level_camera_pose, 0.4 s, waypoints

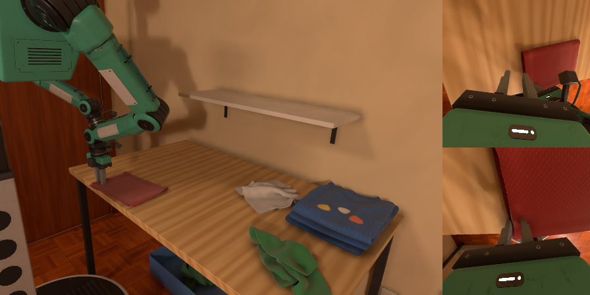R -503 565 1181, 0 100 0, 82 0 -57, 20. L -509 462 1308, 36 93 -9, 54 -28 -79, 28. Base. Camera 584, 1 32 95, 100 -4 0
R374641545500600500582500443020 L373616577536593491554472421028 B500500500

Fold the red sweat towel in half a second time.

R375641545485598511581518444020
